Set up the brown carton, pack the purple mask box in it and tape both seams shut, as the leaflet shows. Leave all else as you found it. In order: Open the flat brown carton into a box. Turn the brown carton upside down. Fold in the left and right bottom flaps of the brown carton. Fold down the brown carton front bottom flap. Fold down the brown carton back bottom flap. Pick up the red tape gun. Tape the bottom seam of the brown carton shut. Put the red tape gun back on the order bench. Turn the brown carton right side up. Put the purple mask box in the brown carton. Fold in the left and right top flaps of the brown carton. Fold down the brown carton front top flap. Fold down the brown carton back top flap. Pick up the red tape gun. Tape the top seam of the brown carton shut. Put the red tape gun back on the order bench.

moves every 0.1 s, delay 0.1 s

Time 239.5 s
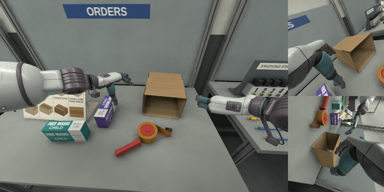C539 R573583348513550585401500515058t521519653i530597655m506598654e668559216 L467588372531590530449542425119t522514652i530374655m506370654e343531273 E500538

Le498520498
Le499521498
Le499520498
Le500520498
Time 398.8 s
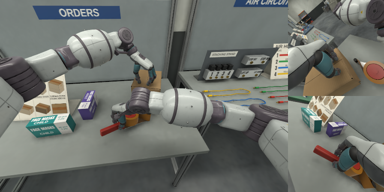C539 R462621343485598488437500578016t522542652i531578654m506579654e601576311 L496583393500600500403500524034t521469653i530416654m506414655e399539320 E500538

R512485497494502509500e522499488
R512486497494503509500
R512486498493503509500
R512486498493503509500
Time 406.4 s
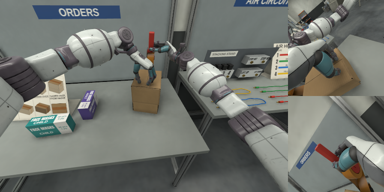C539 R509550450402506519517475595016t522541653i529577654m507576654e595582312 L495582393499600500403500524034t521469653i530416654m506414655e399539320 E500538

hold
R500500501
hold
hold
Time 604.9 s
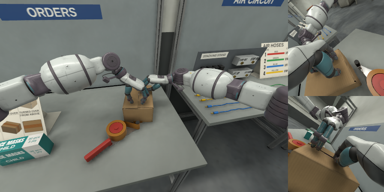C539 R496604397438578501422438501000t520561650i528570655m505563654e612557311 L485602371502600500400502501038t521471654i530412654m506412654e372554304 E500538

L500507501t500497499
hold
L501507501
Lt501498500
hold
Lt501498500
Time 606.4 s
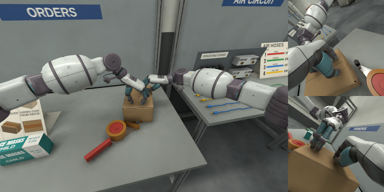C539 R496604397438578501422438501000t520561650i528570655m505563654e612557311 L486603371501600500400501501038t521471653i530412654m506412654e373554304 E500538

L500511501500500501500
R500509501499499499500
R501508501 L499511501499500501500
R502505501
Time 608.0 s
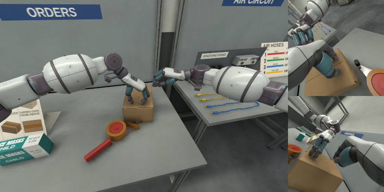C539 R514588393434573516427432507000t520560651i528570655m506562654e635554293 L486603371499600500400499501039t522472653i530413654m506412654e374553305 E500538

R522503480505515509500
R520505479504515508500 Li500495501
R516506477502514507500
R512507475501513506500t505520490i501480492m501494496 Li500494500
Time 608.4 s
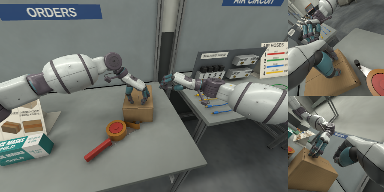C539 R525588384432562539440422517000t520560651i528570655m506562654e648564274 L486602371500600500400500501039t522472653i530413655m506412654e374554305 E500538

R506507473499511505500t502498500i501499499m500510502
R502507471496509503500t499457506i501537503m498547505
R496506471493506502500t499431502i500555500m498569500 Lt500501500
R491505470491504500500t501438500i500556496m500556497
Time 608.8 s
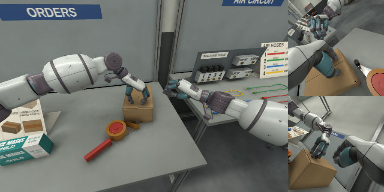C539 R528590373435558549448419528003t520552653i530576656m505576656e654572258 L486603371499600500400499501039t522471653i530412654m506412654e374553305 E500538

R486505470489503499500t502457493i499532493m502528494
R483504471488502497500t501478494i499515495m502511496 Li500494501
R483504474488500497500t500489496m501505498
R483503478488500497500t500497498
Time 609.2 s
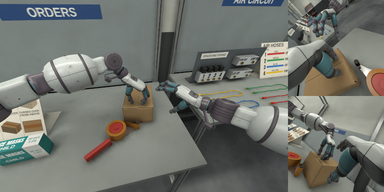C539 R523591359439566543449425543119t521485651i530632652m506632653e658565255 L486603371499600500400499501039t521472653i530413654m506412654e374553305 E500538

R482503479488500496500e500470513
R477503477487500495500 Li500494502
R471504475485500494500 Lm500499501
R468504476485501493500 Lt500502501
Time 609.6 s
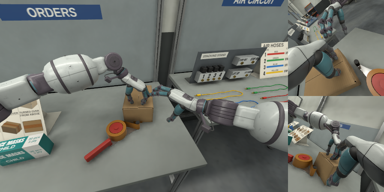C539 R515593349443576531446436555119t521482649i530634651m506635652e658554260 L486603371499600500400499501039t521472653i530413654m506412654e374554305 E500538

R467504479487502493500
R467504481489504493500 Li500493501
R467504485490506492500 Lt500502500m500500499
R466505488492507492500
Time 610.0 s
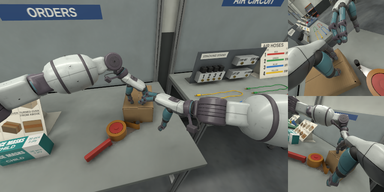C539 R502595338451586517443454568119t521482649i530634651m506635652e652549273 L486603371499600500400499501039t521471654i530413655m506412655e374554305 E500538

R465506491494508491500
R465507494495509491500e459503548 Li501492501
R465507496496510491500
R466508499497511491500 Lt500502500
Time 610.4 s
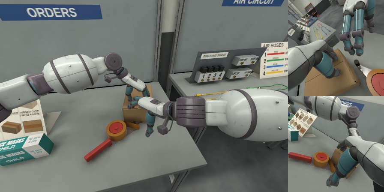C539 R488598333464592513447468578119t521482649i530634651m506635652e637551291 L486603371499600499400499501039t521472653i530413655m506412654e374554305 E500538

R467510502497511490500e444501547
R468512505496511490500 Li500492501
R469514508496511490500 Lm500500501
R471516510496510491500e445499531
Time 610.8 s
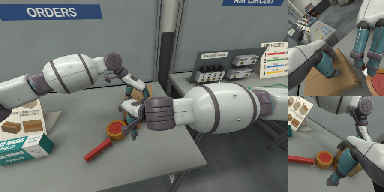C539 R477601332477596513455478587119t521482649i530634651m506635652e615551310 L486603371499600499400499501039t522472653i530413654m506412654e374554305 E500538

R474518512496508492500 Lt500503501i500492502
R478518512495507493500
R481518511495506494500
R484515511496505495500
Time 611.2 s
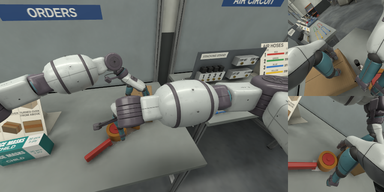C539 R465609337492599507466490594119t521482649i530634651m506635652e594553321 L486603371499600500400499501039t522472653i530412655m506412655e374554305 E500538

R487513510496504496500e476500509
R490511509497503497500 Li500491501
R493509507498502497500
R495506505498501498500 Lt500504500
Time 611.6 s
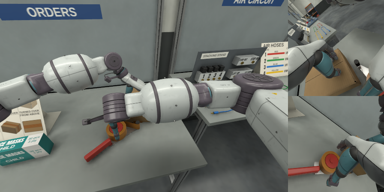C539 R460614339498600502472498596119t521482649i530634651m506635652e584553324 L486602371500600500400500501039t522472653i530413655m506412655e374554305 E500538

R497504504499501499500
hold
hold
Lm501500500
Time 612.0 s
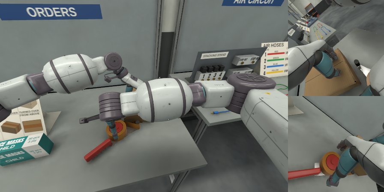C539 R458616341501600500473500596119t521482649i530634651m506635652e581553325 L486602371500600500400500501039t522472653i530412654m506412655e374553305 E500538

Lt499503501
R500502501
Li500490502
hold
Lm499499500
Lm499500500
Li500490501
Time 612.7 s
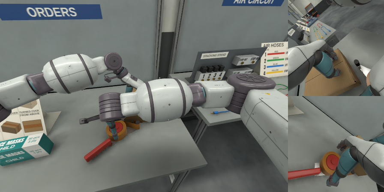C539 R458616341500600500473500596119t521482649i530634651m506635652e581553325 L486602371499600500400499501040t521472653i530412655m507412655e374553305 E500538

R501501503
R501502503
Lt500503500
hold
hold
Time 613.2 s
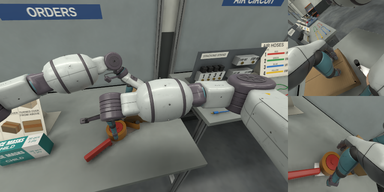C539 R458616341500600500473500596119t521482649i530634651m506635652e581554325 L486602371499600499400499501040t521472653i530412655m506412655e374553305 E500538

hold
R500504502 Li501490501
R499507503
R498512503
R498514503i500499501m500498501
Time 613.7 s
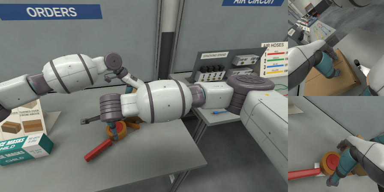C539 R458618342500600500473500596119t521482649i530634651m506635652e581554325 L486602371499600500400499501040t521472653i530412654m506412654e374553305 E500538

R499515503i500499500m500499500e498506499
R500514502t500506502i500495502m500497501 Li500490502m500499500
R500513501t500501501i500499500m500499500
R500513501t500503501i500498501
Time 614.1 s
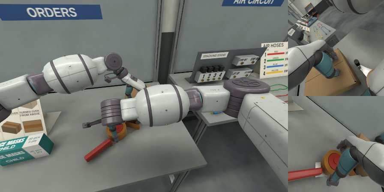C539 R457624342501600500473500596119t521484650i530632652m506633653e580558324 L486603371499600500400499501040t521472653i530412654m506412654e374554305 E500538

R500510502t500507502i500494502m500497501
R500509502t500499500i500501500m500501500
R500506502t500503501i500499500m500499500 Lm500501500
R501504501t500495499i500504499m500502500
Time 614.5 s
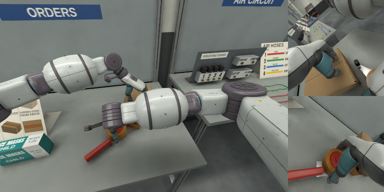C539 R457628342500600500473500596119t521487651i530630653m506632653e580561324 L486603371500600499400500501040t521472653i530412655m506411654e374554305 E500538

R501502501
Lt500502501
Rt500500501i500499501m500499501
Rt500504502i500495502m500495501
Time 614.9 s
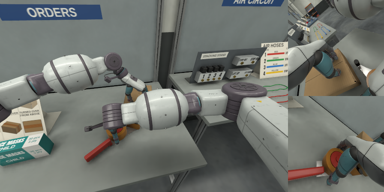C539 R457628342500600500473500596119t521484650i530632652m506633653e580561324 L486603371500600499400500501040t521472653i530412655m506412654e374554305 E500538

Rt500505502m500495501
Rt500505502i500495502m500495501
Rt500504501m500496501 Lt499503500
Ri500495500m500494500
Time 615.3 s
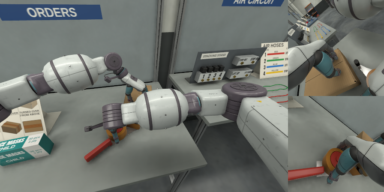C539 R457628342500600500473500596119t521488652i530627654m506628654e580561324 L486603371499600499400499501040t521472654i530412655m506412654e374554305 E500538

Rt500498500i500501500
Rm500495500
R500502501m500495500
Rm500495500
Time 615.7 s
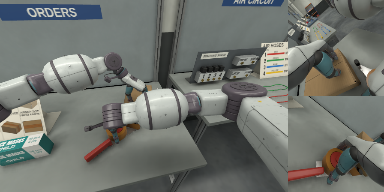C539 R457628342500600500473500596117t521486652i530626655m506622654e580561324 L486603371500600499400500501040t521472653i530412655m506412654e374554305 E500538

Rm500495500
Rm500495500
Rt500505502i500498501m500498500
Rt500517504i500490503m500495500 Li500491501
Rt500528505i500483504m500491500
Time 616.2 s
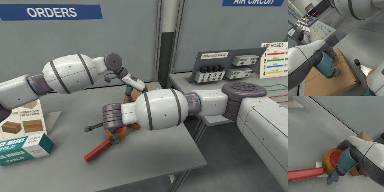C539 R457628342500600500473500596114t521487652i530625655m506617654e580561324 L486603371500600499400500501040t521472653i530412655m506412654e374554305 E500538

Rt501530505i500483503m500489500
Rt501530505i499482503m500486500
Rt500527504i499481503 Lt500502500
Rt500529504
hold
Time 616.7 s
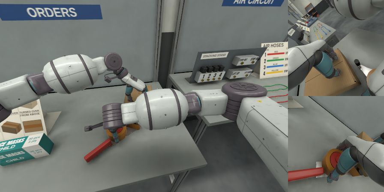C539 R457628342500600500473500596108t522490653i530622656m506615655e580561324 L486603371499600499400499501040t521472653i530412655m506412654e374554305 E500538

R501500500499501500500
R501498499499501501500
R502493498499500502500e506495499
R503488498499500503500 Li501491501
